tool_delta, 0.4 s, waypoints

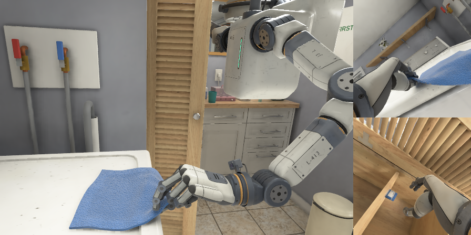R -143 86 1127, -98 12 -16, 16 1 -99, 59, tips 15 10 124, 24 84 126, 6 83 125, -10 40 66, -22 39 59. L -20 281 370, -78 62 -10, 61 79 9, 0, tips 15 -39 126, 25 -52 126, 7 -52 126, -10 -43 56, -22 -42 51. Camera 1256, 1 26 96, 100 -4 0

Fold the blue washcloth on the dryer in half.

R500500500501500500501t500499500i500500500m500500500r500500500l500500500 L499459509467497496500t501484494i497509496m499507497r499500500l501501501
